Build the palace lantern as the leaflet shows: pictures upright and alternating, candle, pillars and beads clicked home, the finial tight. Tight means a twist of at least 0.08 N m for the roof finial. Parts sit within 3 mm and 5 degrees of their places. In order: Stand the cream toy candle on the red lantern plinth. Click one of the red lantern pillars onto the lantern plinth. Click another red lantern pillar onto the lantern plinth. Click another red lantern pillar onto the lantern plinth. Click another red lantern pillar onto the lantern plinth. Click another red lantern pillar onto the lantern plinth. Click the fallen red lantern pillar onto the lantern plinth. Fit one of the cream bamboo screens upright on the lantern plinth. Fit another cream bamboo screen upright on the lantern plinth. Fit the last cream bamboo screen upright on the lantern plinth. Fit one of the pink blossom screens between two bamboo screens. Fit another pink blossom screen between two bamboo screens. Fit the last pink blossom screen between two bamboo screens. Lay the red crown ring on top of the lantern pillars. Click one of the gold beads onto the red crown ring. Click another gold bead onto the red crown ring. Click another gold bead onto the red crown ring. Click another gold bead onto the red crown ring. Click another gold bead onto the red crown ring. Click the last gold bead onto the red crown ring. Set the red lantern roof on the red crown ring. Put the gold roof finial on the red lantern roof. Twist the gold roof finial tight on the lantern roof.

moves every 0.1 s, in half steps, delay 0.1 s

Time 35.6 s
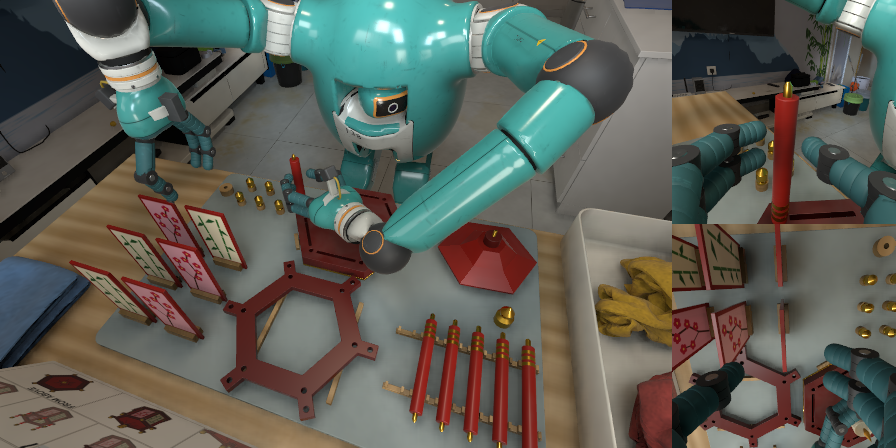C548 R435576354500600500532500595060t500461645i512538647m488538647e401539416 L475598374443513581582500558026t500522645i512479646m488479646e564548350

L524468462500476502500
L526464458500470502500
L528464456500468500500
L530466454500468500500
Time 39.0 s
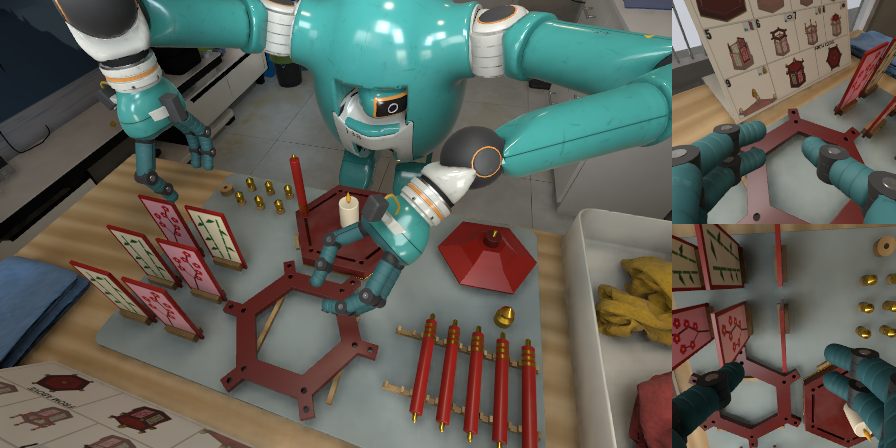C548 R435576354500600500532500595060t500461645i512538647m488538647e401540416 L492592310430558459447496585026t500522645i512479646m488479646e605555357

L554520509516486474500e512510506
L550520513516490476500e510512504
L544510514512492480500e510508504
L538514514510494482500
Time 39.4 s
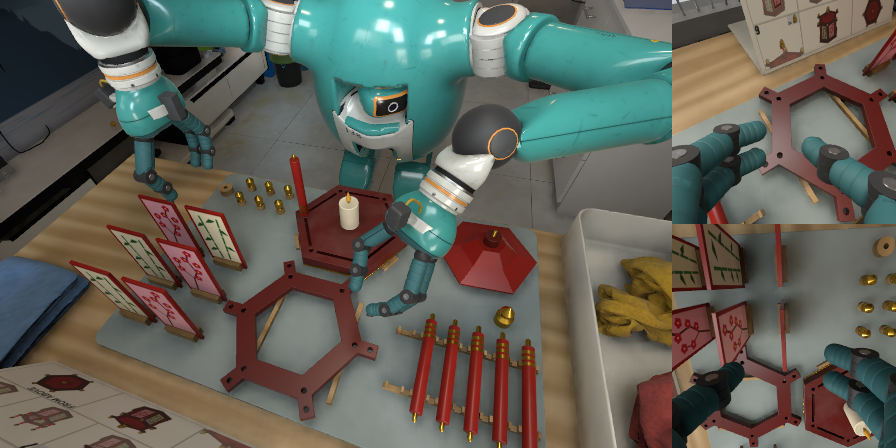C548 R435576354500600500532500595060t500461645i512538647m488538647e401540416 L504596313445574460439497579026t500522645i512479646m488479646e607557358

L530506512508496486500e504504502
L522502510508498490500
L516506508506498494500
hold
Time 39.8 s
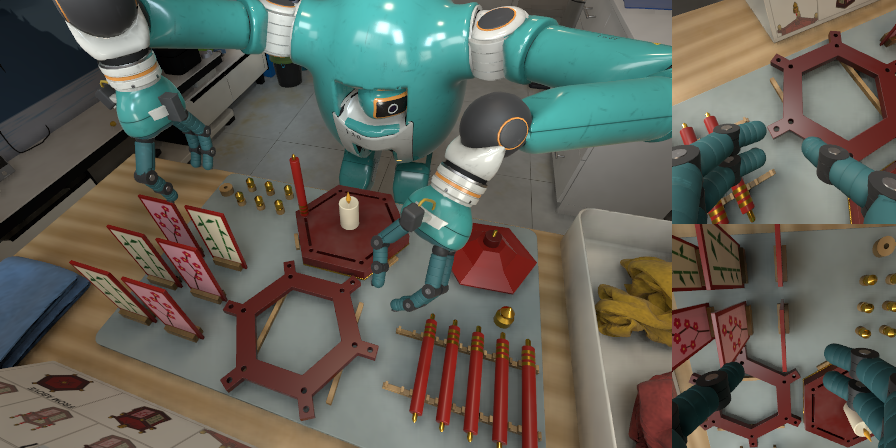C548 R435576354500600500532500595060t500461645i512538647m488538647e401540416 L509598315453580463437498577026t500522645i512479646m488479646e608557358

L500500500500500498500
hold
L500500500
Lt500498500i500501500m500501500
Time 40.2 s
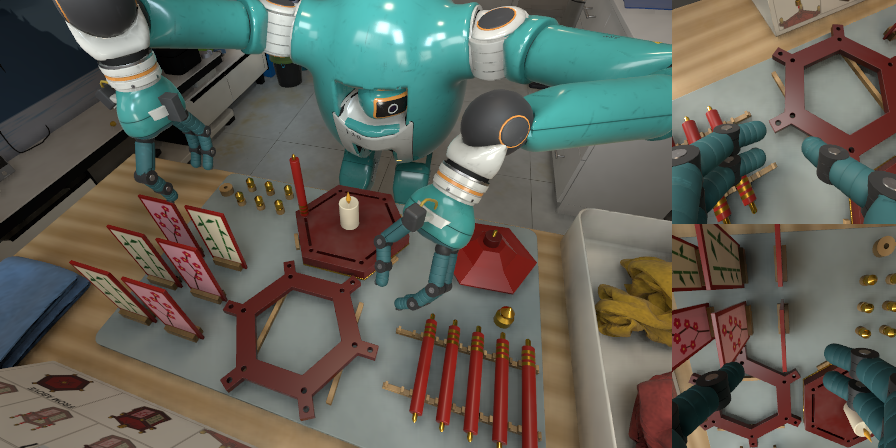C548 R435576354500600500532500595060t500461645i512538647m488538647e401540416 L510598316454581463436499577026t500522645i512479646m488479646e608557358

L500504496502496496500t500496499i500502500m500502500
L500508490506490490500t500499500i500501500m500501500
L502512484510484484500t500496499i500503499m500503499
L504516478514480478500t500500501i500501500m500500501
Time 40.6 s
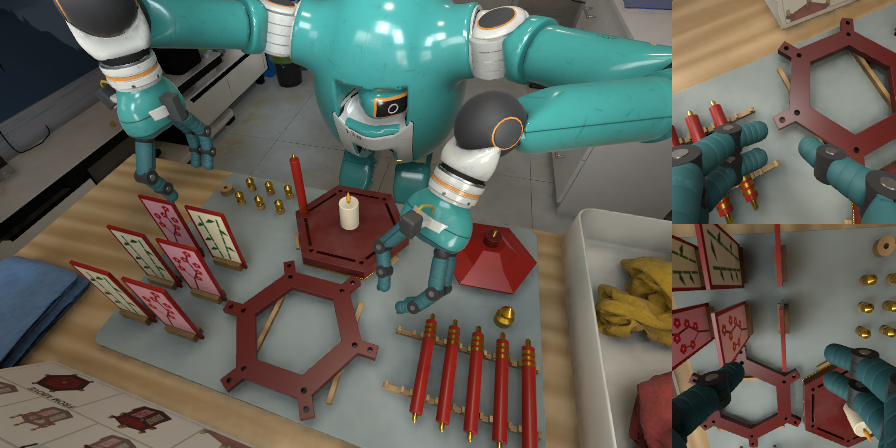C548 R435576354500600500532500595060t500461645i512538647m488538647e401540416 L511600314462585464431500573022t500519645i512480646m488480646e604557356

L502520474516478474500t500497499i500503499m500503499
L502520474516476472500t500501501i500500501m500500501
L502520474514476472500t500501500m500501500
L502520474514476474500
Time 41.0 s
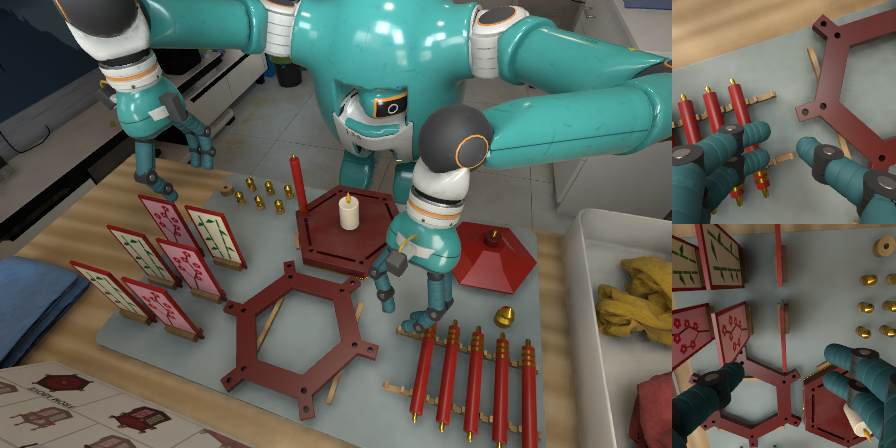C548 R435576354500600500532500595060t500461645i512538647m488538647e401540416 L512605308486595470420507560020t500519645i512481647m488481647e590556351

L504522476514478474500
L504522476514478474500
L502522474516476474500
L502522472516476474500
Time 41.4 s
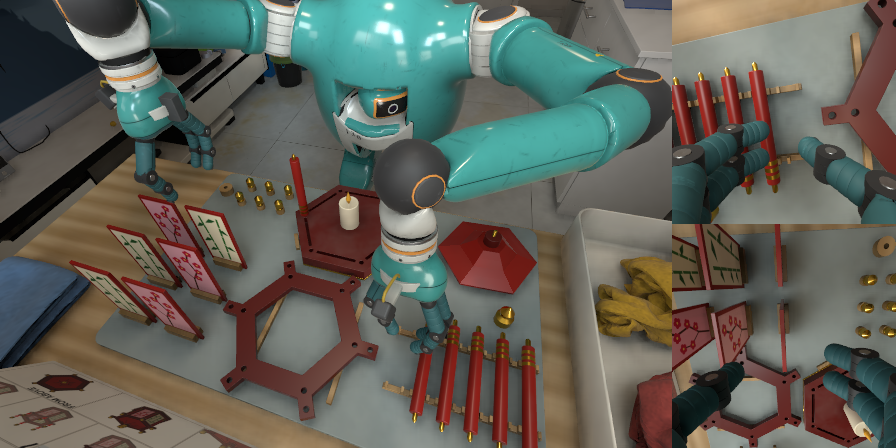C548 R435576354500600500532500595060t500461645i512538647m488538647e401540416 L513609303509598481413517547021t500520645i512481647m488482647e574557348

L502522472514476474500
L504522472514476472500
L506524476512480474500
L508528480510482478500
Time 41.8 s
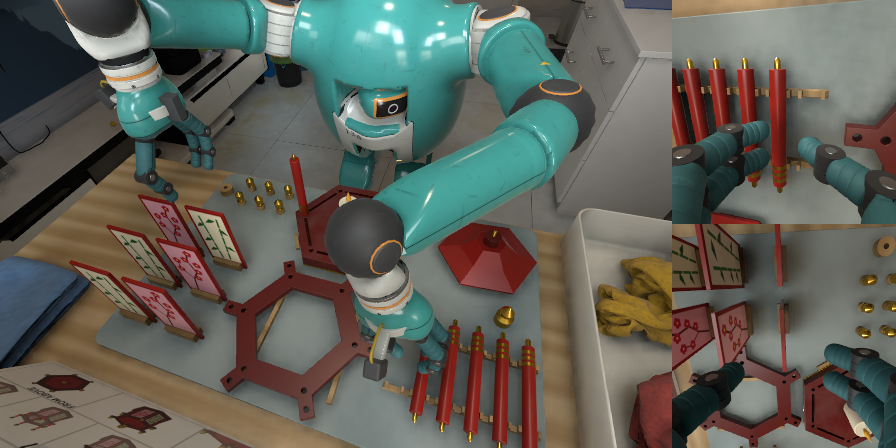C548 R435576354500600500532500595060t500461645i512538647m488538647e401540416 L514614298528596494411528536021t500520645i512481647m488482647e559558349

L512532486506488486500
L514536494
L514530496500498500500
L508518498
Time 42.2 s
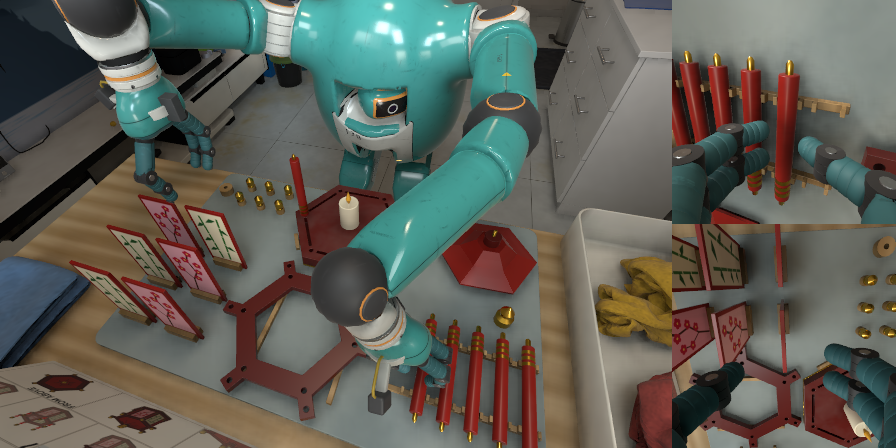C548 R435576354500600500532500595060t500461645i512538647m488538647e401540416 L517621296536593500411534531021t500520645i512481647m488482647e546563351

L502508500500500500500
hold
hold
hold
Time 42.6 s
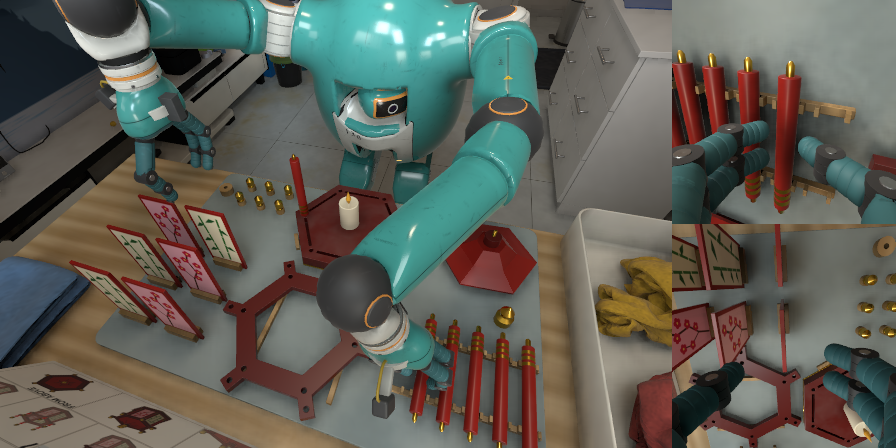C548 R435576354500600500532500595060t500461645i512538647m488538647e401540416 L518622296536593500411534531021t500520645i512481647m488482647e547564351

L502502500
L502504500
L502508500
L502510502
L502512502
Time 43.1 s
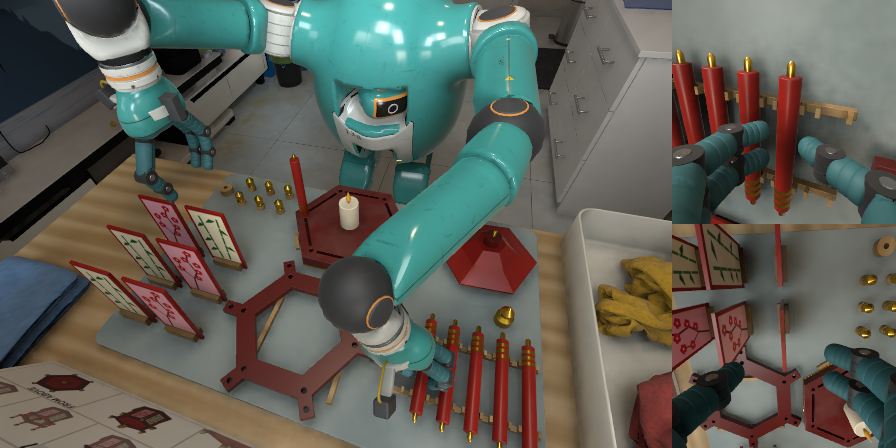C548 R435576354500600500532500595060t500461645i512538647m488538647e401540416 L518623296536593500411534531021t500520645i512481647m488482647e548565351

L502512500
L504512500
L504510500
L504508500
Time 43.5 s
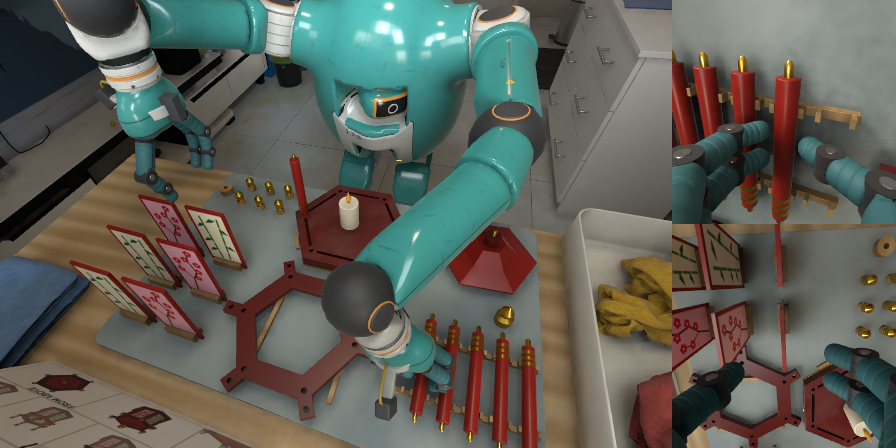C548 R435576354500600500532500595060t500461645i512538647m488538647e401540416 L519626296536593501411534531021t500520645i512481647m488482647e549566350

L502506500
L502504500
hold
hold
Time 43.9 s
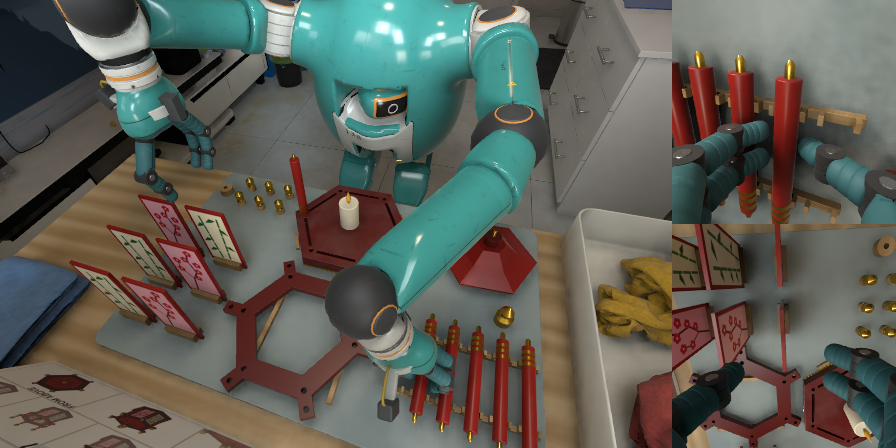C548 R435576354500600500532500595060t500461645i512538647m488538647e401540416 L519627296536593500411534531021t500520645i512481647m488482647e549567350

Li500502500
Lt500495500i500506500m500505500
hold
Li500506500m500505500
Lt500499500i500502499m500501500
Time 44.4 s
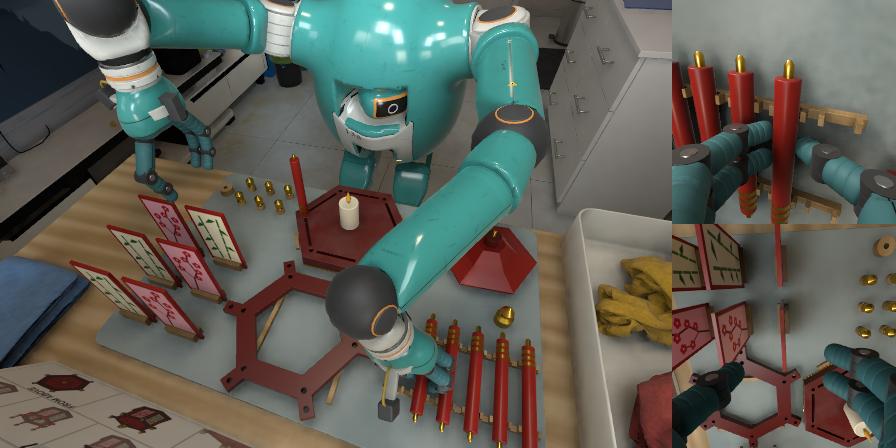C548 R435576354500600500532500595060t500461645i512538647m488538647e401540416 L519627296536593500411534531015t500517646i512485648m488485647e550567350

Lt500489495i500510496m500508497
Lt500479490i500517492m500516493
Lt500473485i500521490m500520490
Lt500474486
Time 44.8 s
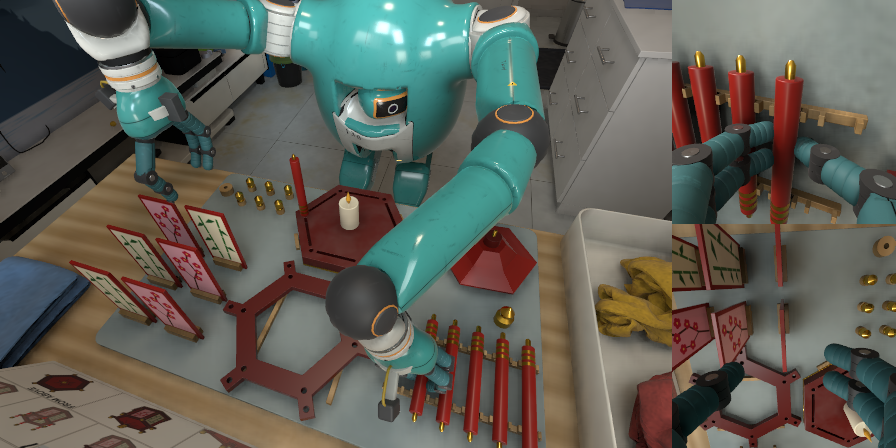C548 R435576354500600500532500595060t500461645i512538647m488538647e401540416 L519627296536593500411534531011t500515645i512486646m488486646e550567350

Lm500520491
Lt500475487i500521490
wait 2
L496488500
L490476500
L484462508496504504500
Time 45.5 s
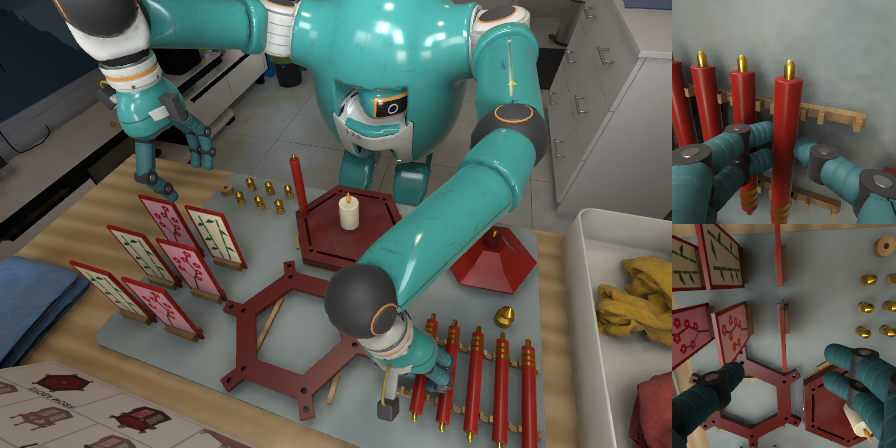C548 R435576354500600500532500595060t500461645i512538647m488538647e401540416 L519625296536593501411534531011t500515645i512486646m488486646e549566350

L482456518492510512500
L486450526488516518500
L488452532488518524500
L488450538486520526500
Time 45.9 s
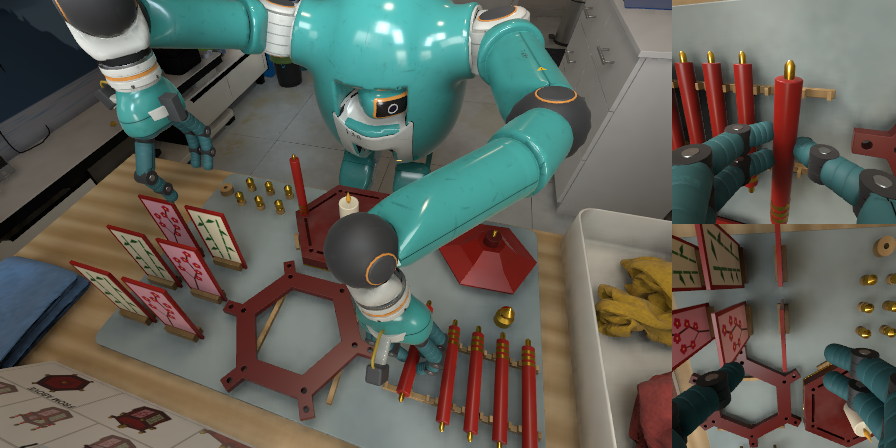C548 R435576354500600500532500595060t500461645i512538647m488538647e401540416 L515615301524597490411526538011t500515645i512486646m488486646e563559348

L486452538486520526500
L486452536486520526500
L486456534486520526500
L490464530486520524500
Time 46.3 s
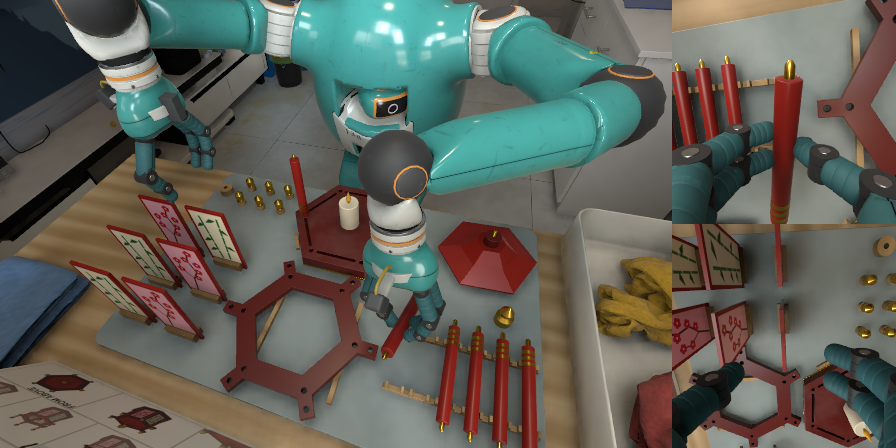C548 R435576354500600500532500595060t500461645i512538647m488538647e401540416 L511604309502597476414514549011t500515645i512486646m488486646e580554349

L492474528488522524500
L492480526488522526500
L492484524486520526500
L494484522486520524500
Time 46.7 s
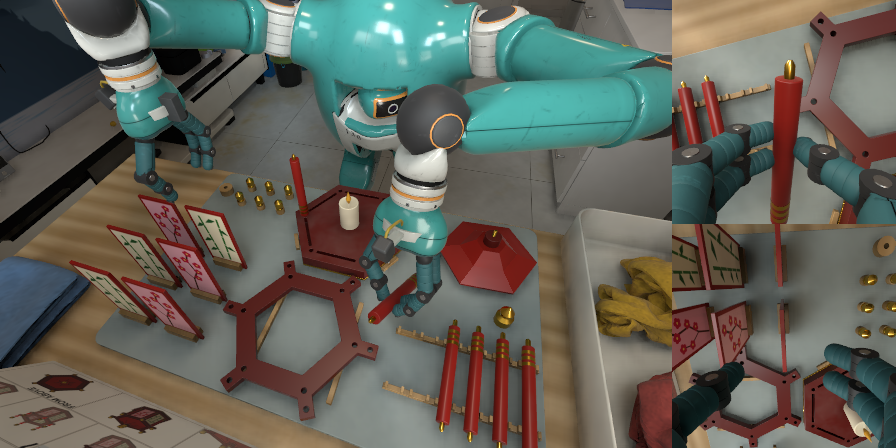C548 R435576354500600500532500595060t500461645i512538647m488538647e401540416 L509600314483593469420505560011t500515645i512486646m488486646e589554351

L494484522486520524500
L494484524486520526500
L494484524486520526500
L494484524486522526500
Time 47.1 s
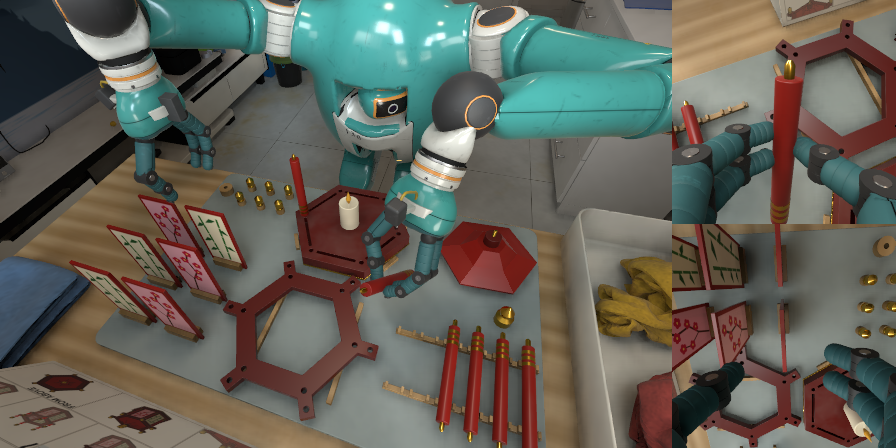C548 R435576354500600500532500595060t500461645i512538647m488538647e401540416 L507596319458583463431498572011t500515645i512486646m488486646e604556356

L492486522486522526500
L492486522484520526500
L492484522486520524500
L494486520488518522500
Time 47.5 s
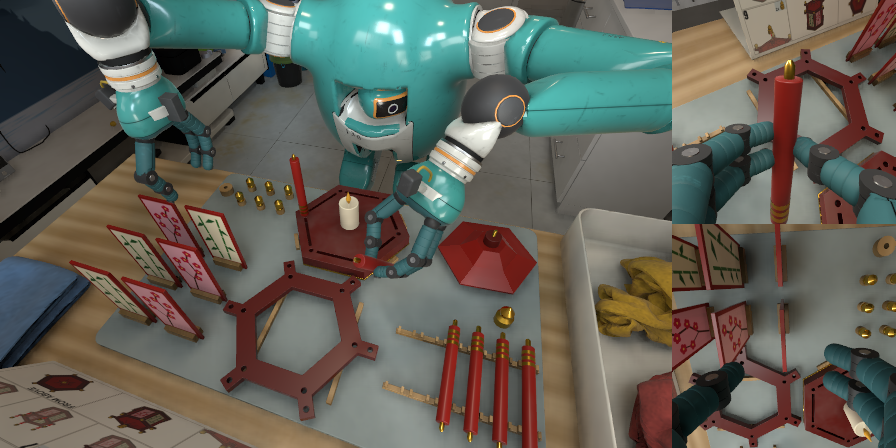C548 R435576354500600500532500595060t500461645i512538647m488538647e401540416 L505592324438569462444494582011t500515645i512486646m488486646e614558362

L494488516490516520500
L496494512492510514500
L498496506496506506500
hold
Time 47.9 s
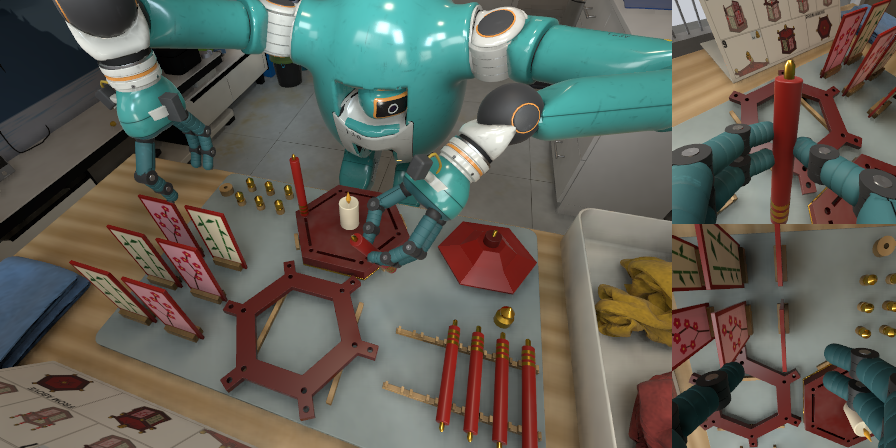C548 R435576354500600500532500595060t500461645i512538647m488538647e401540416 L504590327429560464451494587011t500515645i512486646m488486646e618558364

L500500500500500502500
hold
L500500500500500500500
hold
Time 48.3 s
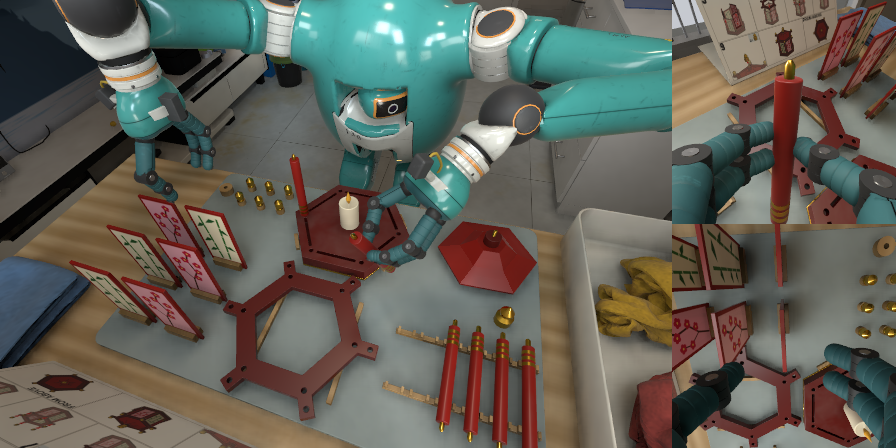C548 R435576354500600500532500595060t500461645i512538647m488538647e401540416 L504590327428559464451494587011t500515645i512486646m488486646e619559365

hold
L498500500
L494498498498502502500
L486494496498504504500e494492496
L478492496496504506500e486488492
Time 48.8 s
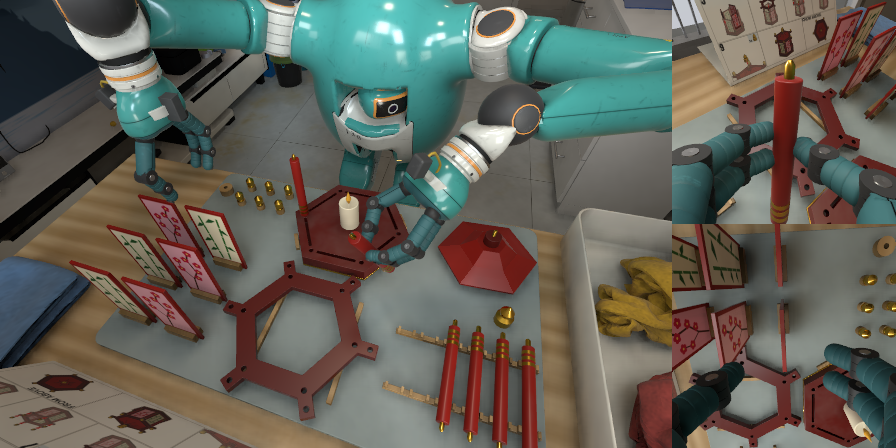C548 R435576354500600500532500595060t500461645i512538647m488538647e401540416 L503590327428559464452494587011t500515645i512486646m488486646e618559364

L470490494494506506500e482486488
L466492496494508508500e480488486
L464486496494510510500e482480488
Re500496502 L464486500494512512500e482474492
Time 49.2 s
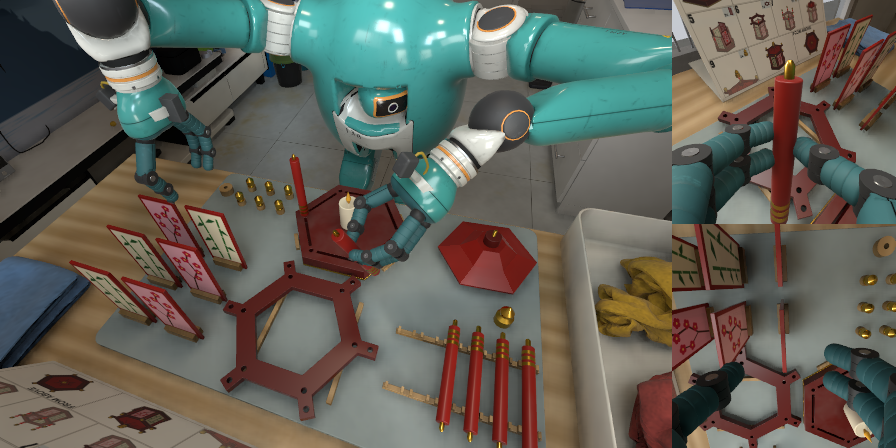C548 R435576354500600501532500595060t500461645i512538647m488538647e401540416 L496587326422553466457495590011t500515645i512486646m488486646e614555362

L466486504494514512500e482472494
L472490506496512510500e484470496
L476488506496512510500e484464498
L480494510496512508500e484462500
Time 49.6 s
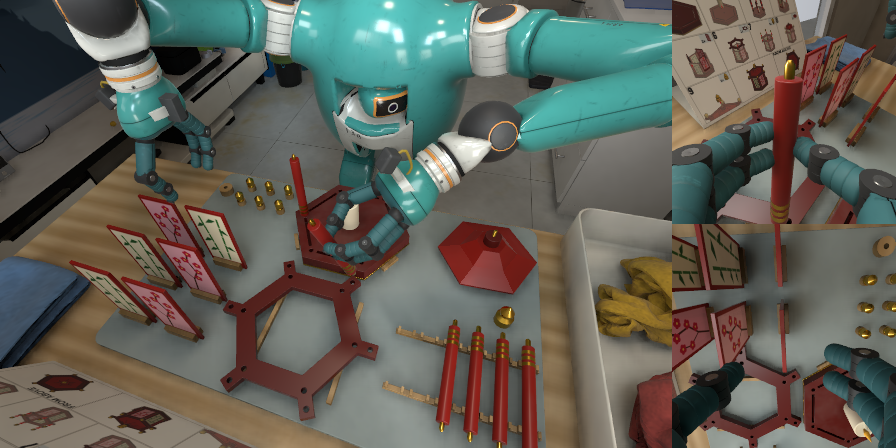C548 R435576354500600500532500595060t500461645i512538647m488538647e401539417 L490585327416546471465495594011t500515645i512486646m488486646e611550361

L482496510496512506500e484460502
L484494508496510506500e482458502
L488492508498508506500e480456504
L490494510498510508500e480458504
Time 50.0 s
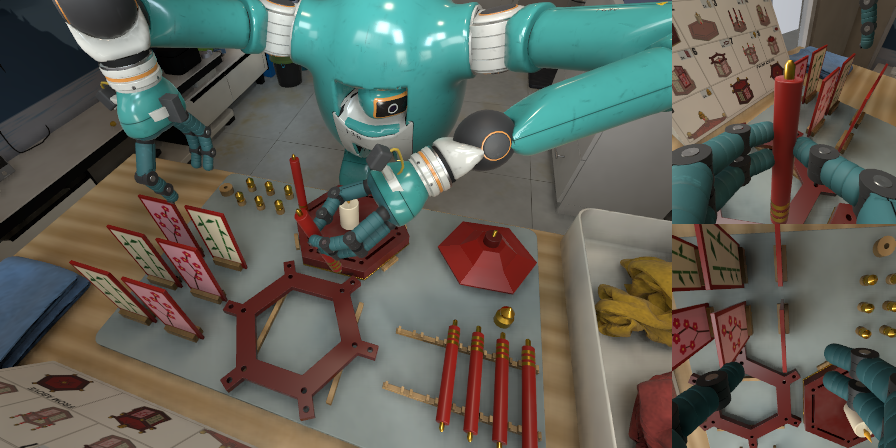C548 R435576354500600500532500595060t500461645i512538647m488538647e401539417 L485583329411540478474496597011t500515645i512486646m488486646e606539361

L488500512498512508500
L486494516496514508500e486486498
L488498522496518510500
L488500532496526514500e502526490
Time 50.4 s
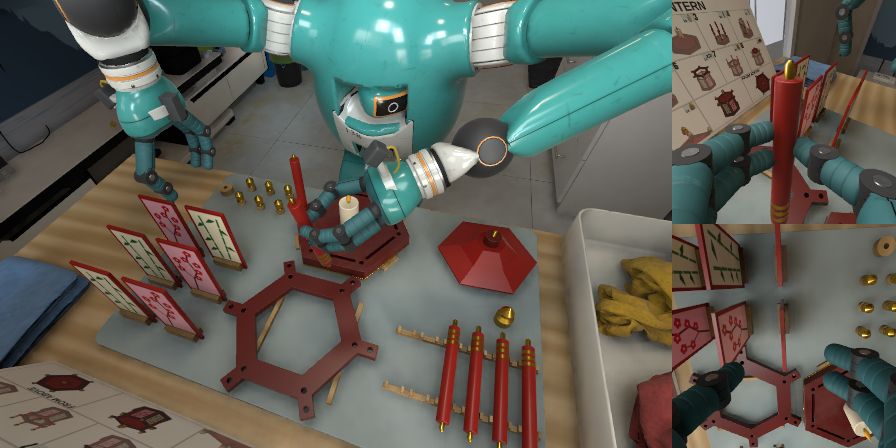C548 R435576354500600500532500595060t500461645i512538647m488538647e401539417 L483582332407534485483497599011t500515645i512486646m488486646e603536361

L490502544498532518500
L496504548498534518500
L504506544498532516500
L508506536500528514500
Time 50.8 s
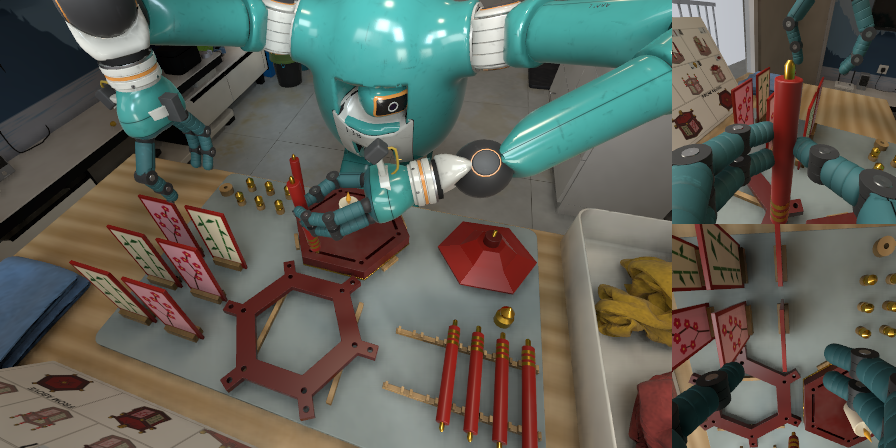C548 R435576354500600500532500595060t500461645i512538647m488538647e401539417 L481582340403524504504498600011t500515645i512486646m488486646e604540360

L510508530502524512500
L512508524500518510500
L510504520500514506500e496500498
L508502514500510504500
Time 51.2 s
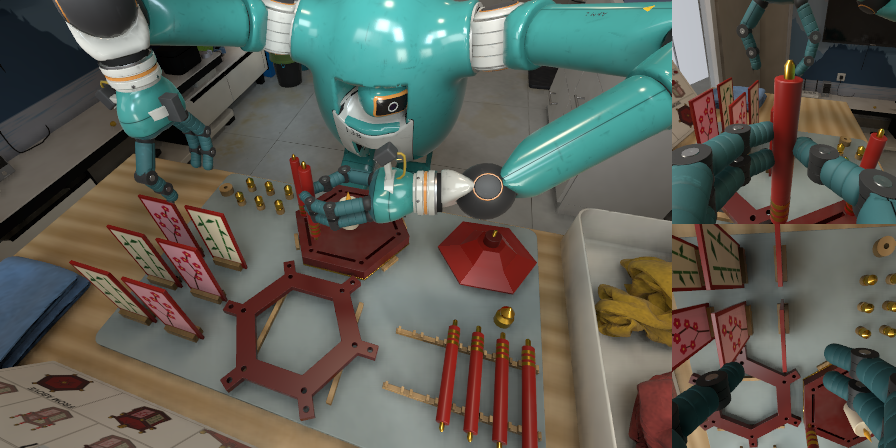C548 R435576354500600500532500595060t500461645i512538647m488538647e401539417 L483583348403515521522499598011t500515645i512486646m488486646e603543358

hold
hold
L500500500
hold
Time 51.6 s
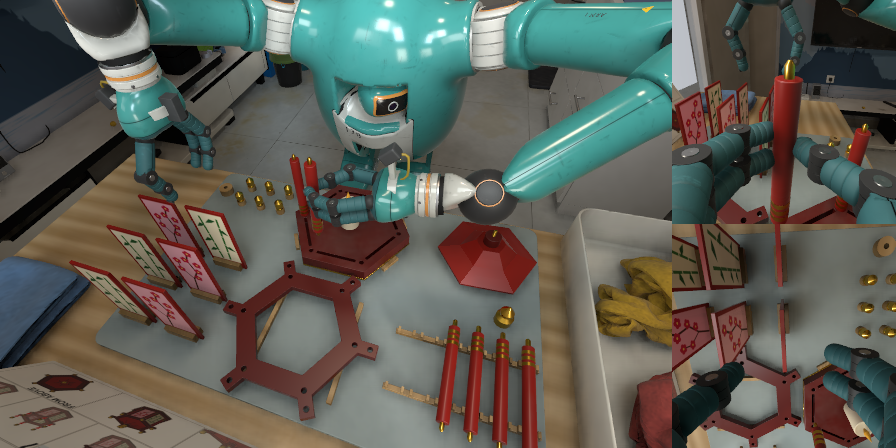C548 R435576354500600500532500595060t500461645i512538647m488538647e401539417 L484584350404513526526499597011t500515645i512486646m488486646e603543358

hold
L488514506500504500500
L476528514500508500500
L468540518502510502500
L470546518502510502500
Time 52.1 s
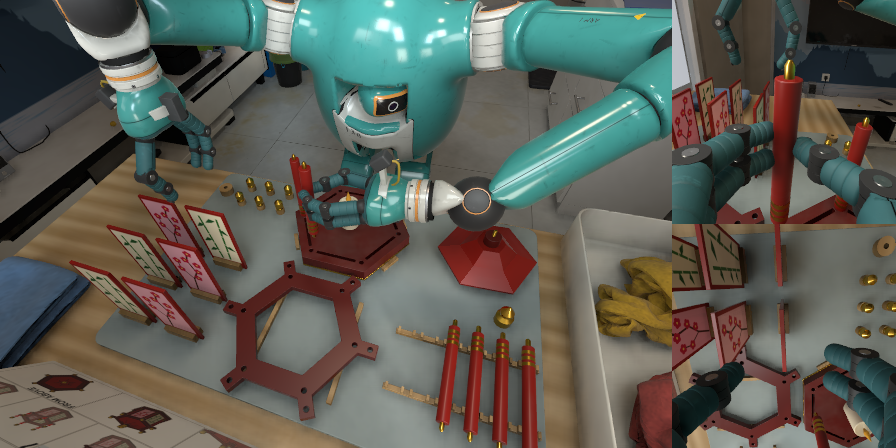C548 R435576354500600500532500595060t500461645i512538647m488538647e401539417 L481588352405513529530499596011t500515645i512486646m488486646e600544356

L482546510
L494538504
L500526500
L500514500
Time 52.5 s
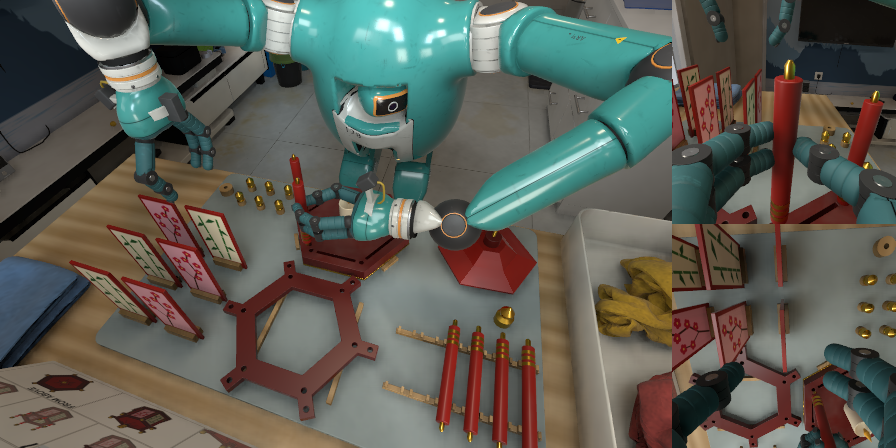C548 R435576354500600500532500595060t500461645i512538647m488538647e401539417 L478597354406512533533499594011t500515645i512486646m488486646e594551353

L500506500
hold
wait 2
L500500498
L500502498498500498500
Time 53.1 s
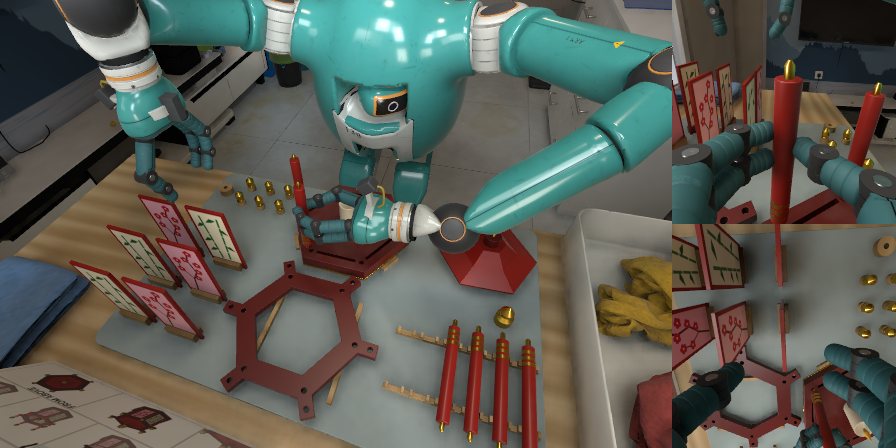C548 R435576354500600500532500595060t500461645i512538647m488538647e401539417 L478598354406512533533499594011t500515645i512486646m488486646e594552353

L502506500498500496500
L502508500498500496500
L502508498
L502508498
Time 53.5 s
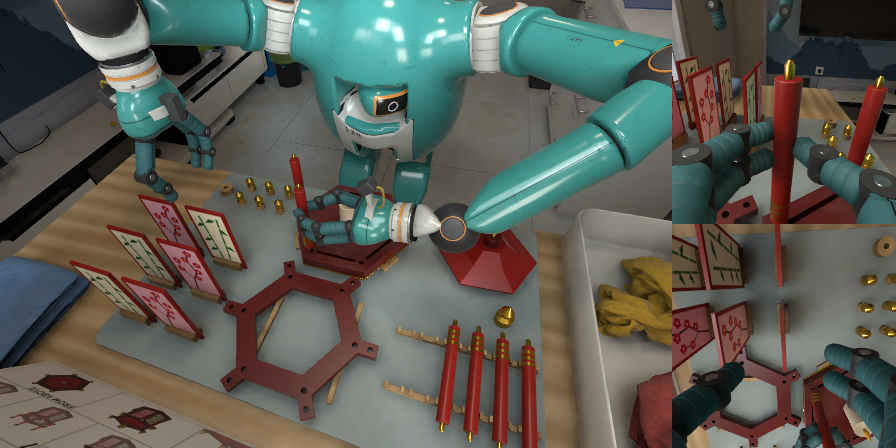C548 R435576354500600500532500595060t500461645i512538647m488538647e401539417 L478599353407515533533500594011t500515645i512486646m488486646e594552353

L502508500
L500508500
L498508500
L500510500
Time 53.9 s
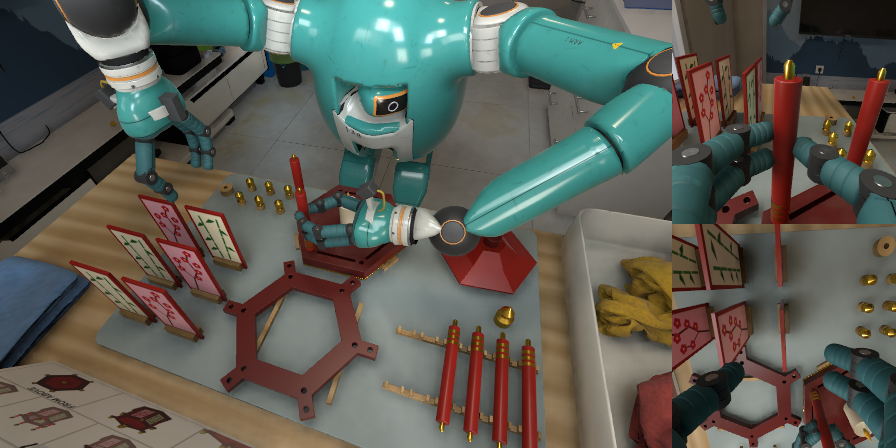C548 R435576354500600500532500595060t500461645i512538647m488538647e401539417 L478601353407515533533500594011t500515645i512486646m488487646e593553352

L500510500
L500508500e494498498
L500508502
L500506502
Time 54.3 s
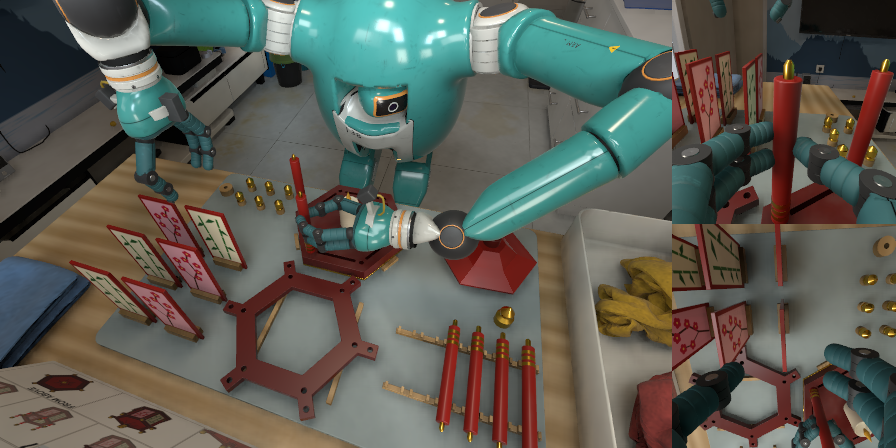C548 R435577354500600500532500595060t500461645i512538647m488538647e401539417 L478603353407515533533499594011t500515645i512486646m488487646e593553352

L500506500
hold
L500506498500500498500
hold
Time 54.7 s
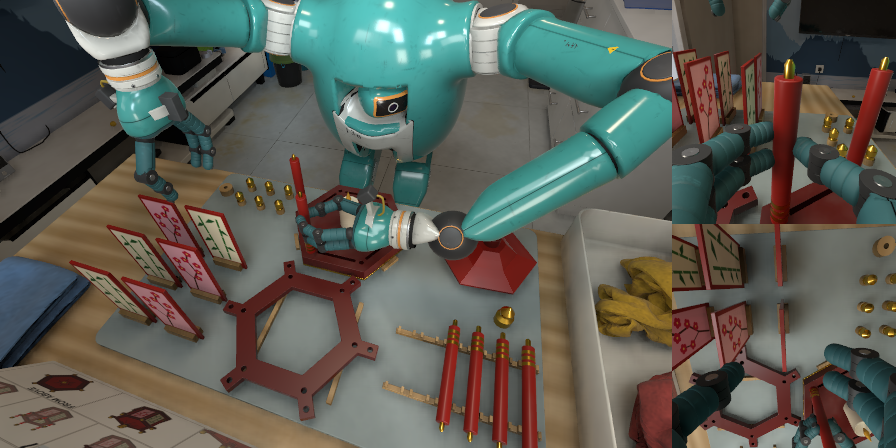C548 R435576354500600500532500595060t500461645i512538647m488538647e401539417 L478603354407515533533500594011t500515645i512486646m488487646e593553352

hold
L500502498
L500498500
hold
hold
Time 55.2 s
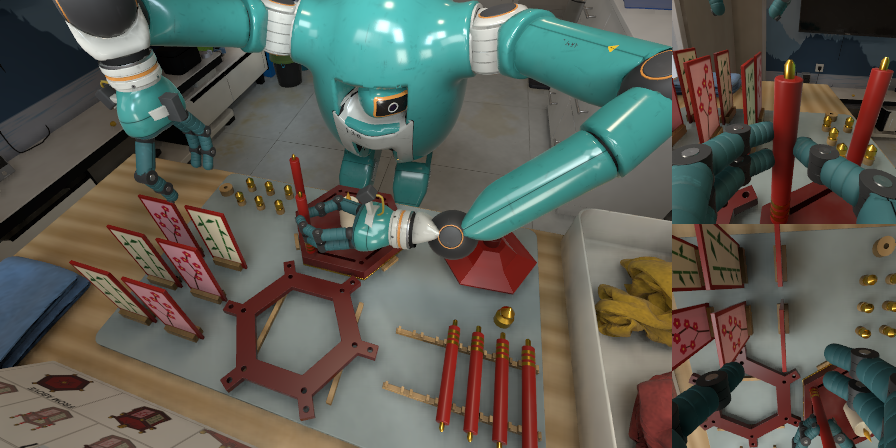C548 R435576354500600500532500595060t500461645i512538647m488538647e401539417 L478603354407515533533499594011t500515645i512486646m488487646e592553352

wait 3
Lt500487495i500511496m500511496
Lt500499500i500501500m500501500
Lt500501500i500499500m500499500
L500498500t500502500i500497500m500497500
Lt500503499i500497499m500496499
Lt500505500i500494500m500494500
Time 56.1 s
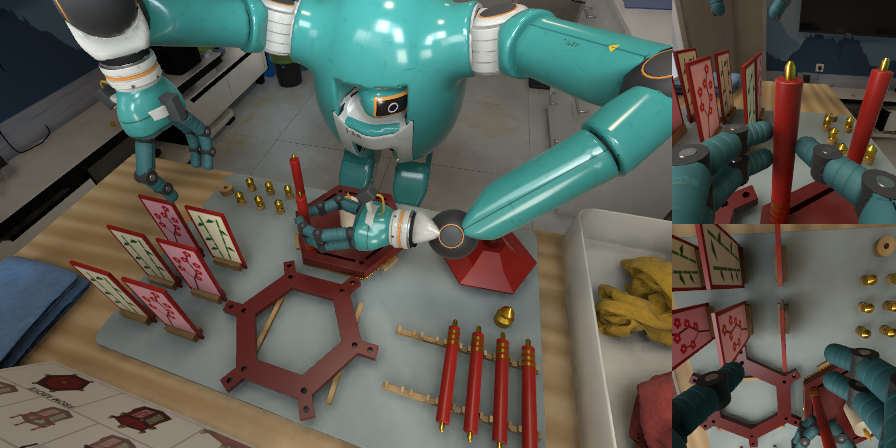C548 R435576354500600500532500595060t500461645i512538647m488538647e401539417 L478603354407515533533499594017t500518645i512483647m488484646e593553352

Lt500505500i500495500
Lt500503500
L504498498t500501500
L512492496
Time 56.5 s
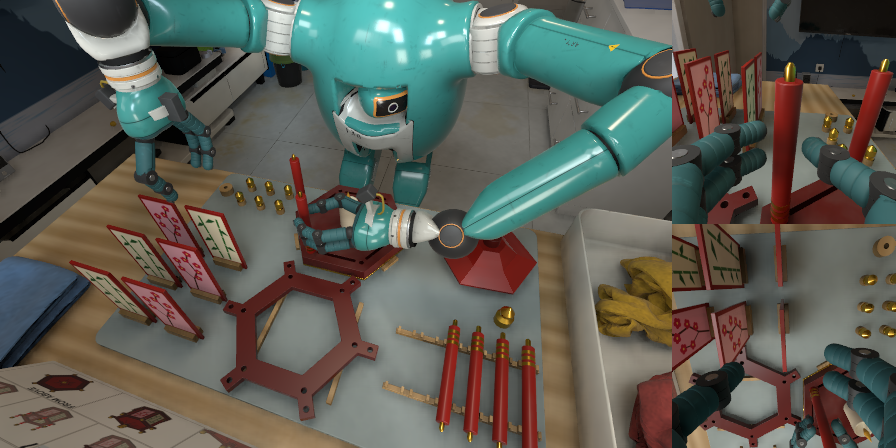C548 R435576354500600500532500595060t500461645i512538647m488538647e401539417 L478603353407515533533499594026t500522645i512479647m488479646e593552352

L522480492
L532468488
L544456480
L554444473
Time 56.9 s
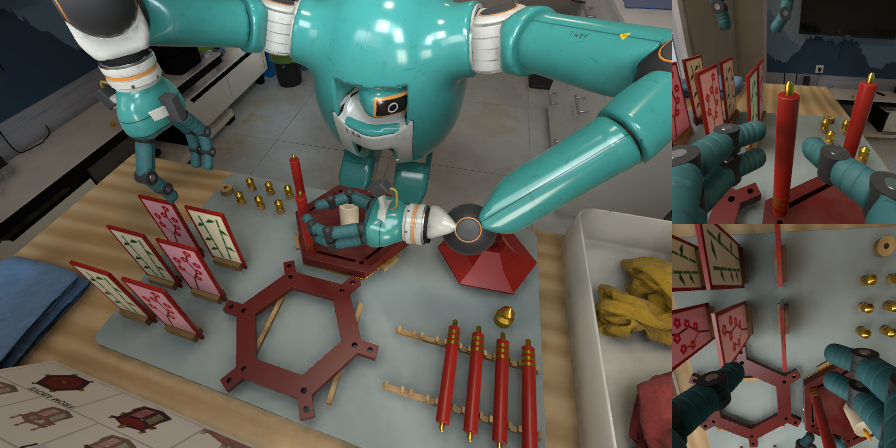C548 R435576354500600500532500595060t500461645i512538647m488538647e401539417 L484597351407515532533499594026t500522645i512479647m488479646e596549354

L550446473
L536462480
L520480488
hold
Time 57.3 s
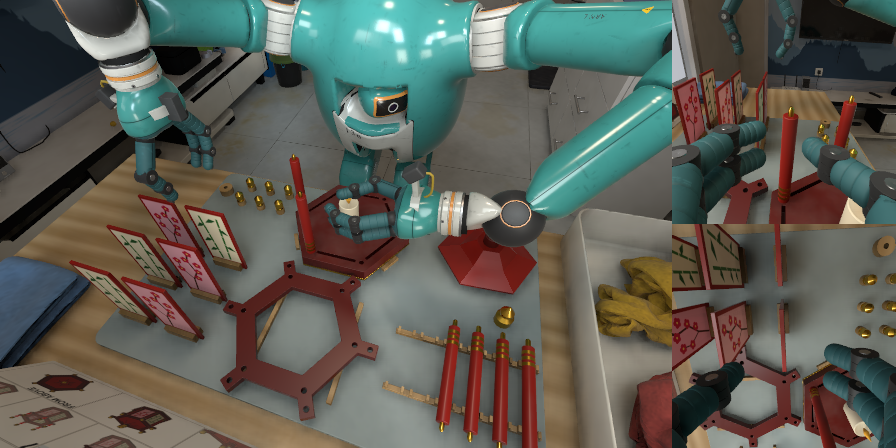C548 R435576354500600500532500595060t500461645i512538647m488538647e401539417 L493587346407516533533499594026t500522645i512479647m488479646e605542359

hold
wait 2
L496498494500496500500
L490496486498492500500
L484496478498488500500
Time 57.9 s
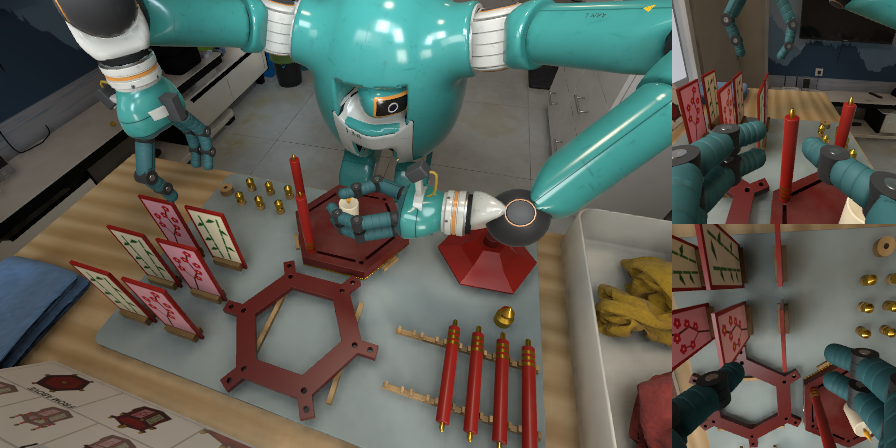C548 R435576354500600500532500595060t500461645i512538647m488538647e401539417 L493587346406515532532499595026t500522645i512479647m488479646e605542360

L480494470498482500500
L478492460496476500500
L475490450496470500500e504514498
L477492444498466498500
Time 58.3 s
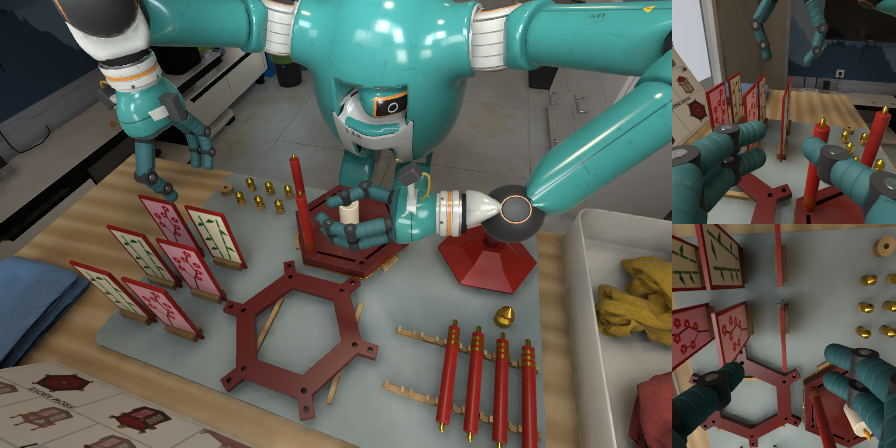C548 R435576354500600500532500595060t500461645i512538647m488538647e401539417 L488586337403516516517502599026t500522645i512479647m488479646e604543359

L481492440500464494500
L487494436500462492500e506518498
L493496436502460490500
L503502436504458486500
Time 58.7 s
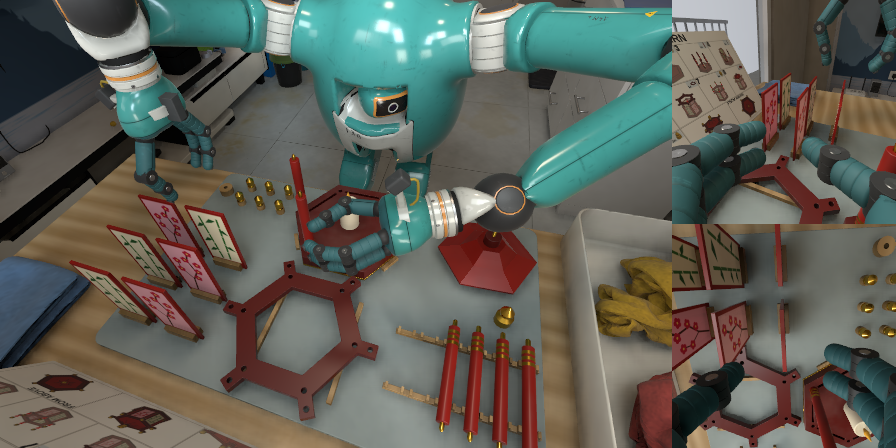C548 R435576354500600500532500595060t500461645i512538647m488538647e401539417 L484584324403521490490502599026t500522645i512479647m488479646e605547358

L513506442508460484500
L521510448510462480500e510522500
L530514458512464478500
L538520468514466476500e512520502
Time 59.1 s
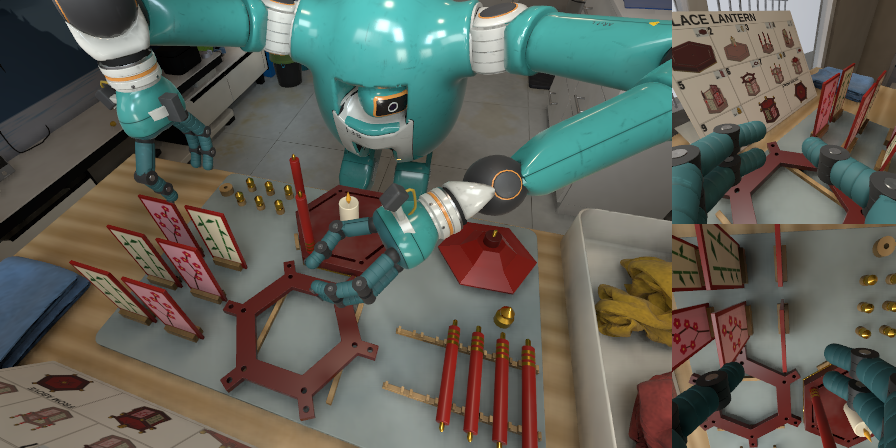C548 R435576354500600500532500595060t500461645i512538647m488538647e401539417 L487586312411532467465500594026t500522645i512479647m488479646e607550358

L544524478516470474500e510520502
L546526490518474472500e510518500
L548522500520478472500e508514502
Re500502498 L548520507520482474500e506512502
